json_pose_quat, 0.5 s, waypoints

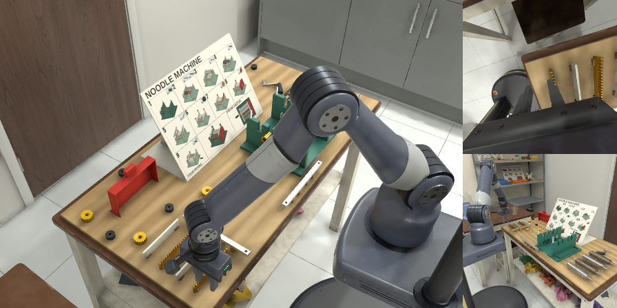R 403 338 831, 0 0 -100, 100 -10 0, 32. Base. Camera 73 819 1791, 35 -63 -69, -87 -50 1
{"arm": {"position": [0.403, 0.338, 0.831], "rotation": [0.000, 0.740, 0.672, -0.002], "gripper": 0.032}, "base": [0.000, 0.000, 0.000]}

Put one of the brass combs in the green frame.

{"arm": {"position": [0.403, 0.338, 0.832], "rotation": [0.001, 0.740, 0.672, 0.000]}, "base": [0.013, -0.026, 0.000]}
